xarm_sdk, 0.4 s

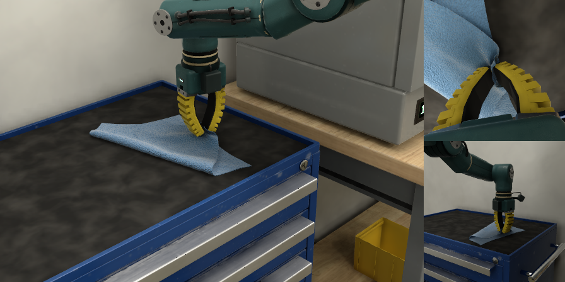R 415 9 979, 0 -1 -100, -21 -98 1, 3. Camera -395 713 1498, 66 -60 -45, -67 -74 -2
arm.set_servo_cartesian([415.0, 8.9, 979.5, 179.7, -0.2, -12.1])
arm.set_gripper_position(24)

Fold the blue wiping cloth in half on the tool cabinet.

arm.set_servo_cartesian([394.6, 4.4, 982.2, 179.7, -0.2, -21.1])
arm.set_gripper_position(45)
